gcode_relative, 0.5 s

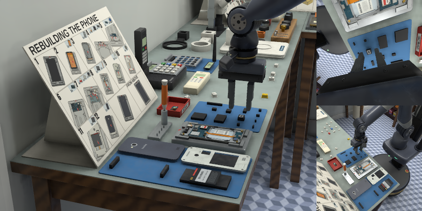R 452 -91 47, 0 0 -100, 100 0 0, 33. Base. Camera 254 1055 537, 32 -86 -39, -94 -34 -2

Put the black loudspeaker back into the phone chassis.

G91 G1 X-2.9 Y-6.6 Z-14.1 A-0.1 B0.0 C-0.2 S22.0
